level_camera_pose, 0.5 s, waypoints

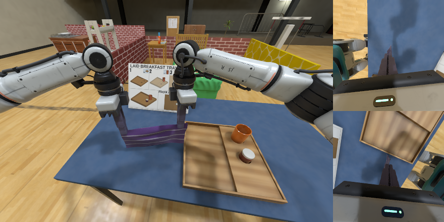R 56 340 303, 1 99 -10, 13 -10 -99, 2. L -165 342 272, 1 100 -9, -14 10 99, 2. Base. Camera 513, 0 66 75, 100 0 0
R514585326501599490513490401002 L459585318501600491486510599002 B500500500

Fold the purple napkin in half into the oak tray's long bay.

R536586335512597481550477416000 L487587306512597480450523583006
